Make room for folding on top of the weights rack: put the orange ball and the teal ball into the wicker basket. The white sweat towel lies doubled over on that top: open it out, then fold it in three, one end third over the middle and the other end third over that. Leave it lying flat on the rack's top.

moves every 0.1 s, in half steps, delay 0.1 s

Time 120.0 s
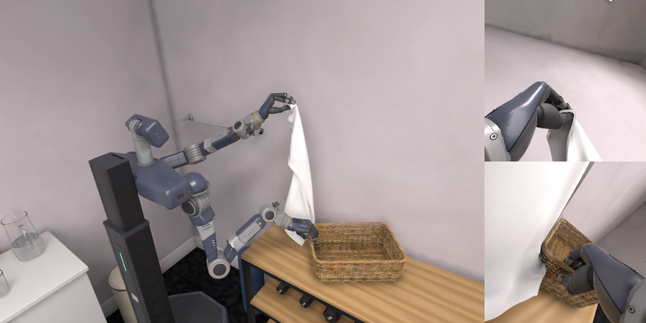C525 R559722513534594498594466494002t517540622i522557624m504557623r488558623l473562609e458727490 L548577548600504492496600500000t514461625i521449626m503449626r488453622l472451610e434639584

hold
Rt503521491i497481491
hold
Le504510495
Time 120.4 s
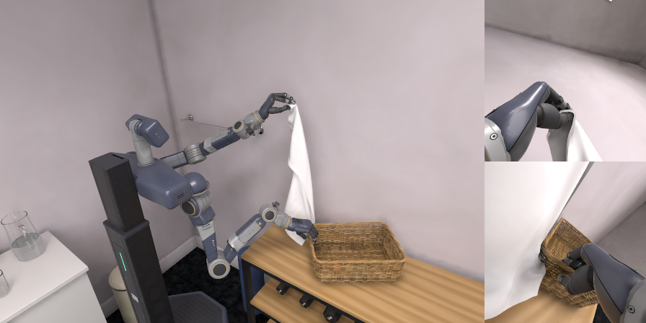C525 R559722513534594498594466494002t519539623i528556624m504557623r488557623l473562609e458727490 L548577548600504492496600500000t514461625i521449626m503449626r488453622l472451610e434639584

Ri492480490
R498502504 Le505516489
L491496501500498497500
L493494500
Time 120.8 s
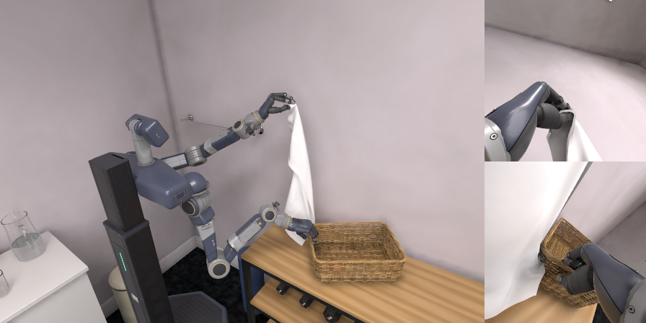C525 R559722513534594498594466494002t518539623i524556624m504557623r488557623l473562609e458727490 L548577548600504492496600500000t514461625i521449626m503449626r488453622l472451610e435642582

L490490503500498497500
Rt500522490i496481490 L489488505499498496500
R497502502 L489486508499498496500
Ri498482491 L489484505499498496500
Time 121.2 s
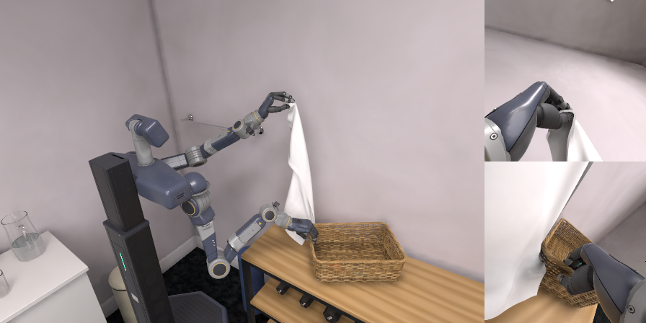C525 R559722514534594498594466494002t515539622i516556624m504557623r488557623l473562609e458727490 L547575550600502494498600500000t514461625i521449626m503449626r488453622l472451610e435641582

Rt503522490i503485493 L488482504501496494500
L488484504501496494500
Ri501483492 L487484507499498496500
L489484508499498496500
